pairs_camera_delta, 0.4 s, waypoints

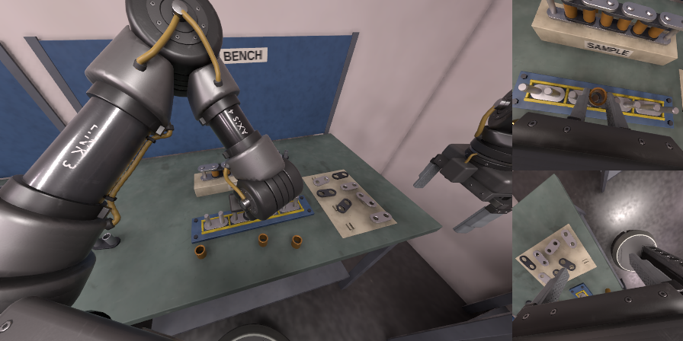R 406 72 378, 0 75 66, -3 66 -75, 110. L -26 101 546, -13 23 96, 98 -14 16, 29. Base. Camera 534, 0 -75 -66

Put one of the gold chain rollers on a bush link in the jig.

R: position x=+0 y=+0 z=+0 | L: position x=+0 y=+5 z=+4 rotation rx=+0.4 ry=+0.0 rz=+0.0 grip=-29 | base forward=+0 left=+0 turn_left=+0.0
